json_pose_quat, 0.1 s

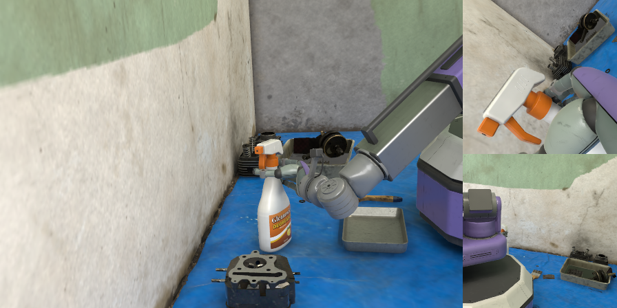R 398 547 210, 87 49 5, 49 -87 -8, 72, tips 14 5 122, 20 93 122, 4 91 123, -13 93 119, -30 102 98. Camera -545 1281 591, 80 -54 -28, -58 -82 -7
{"arm": {"position": [0.398, 0.547, 0.210], "rotation": [0.211, -0.673, -0.150, -0.693], "gripper": 0.072, "thumb": [0.014, 0.005, 0.122], "index": [0.020, 0.093, 0.122], "middle": [0.004, 0.091, 0.123], "ring": [-0.013, 0.093, 0.119], "little": [-0.030, 0.102, 0.098]}}

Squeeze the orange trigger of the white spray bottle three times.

{"arm": {"position": [0.396, 0.541, 0.210], "rotation": [0.190, -0.682, -0.170, -0.686], "gripper": 0.074, "thumb": [0.014, 0.003, 0.122], "index": [0.021, 0.093, 0.122], "ring": [-0.012, 0.094, 0.119], "little": [-0.029, 0.100, 0.099]}}
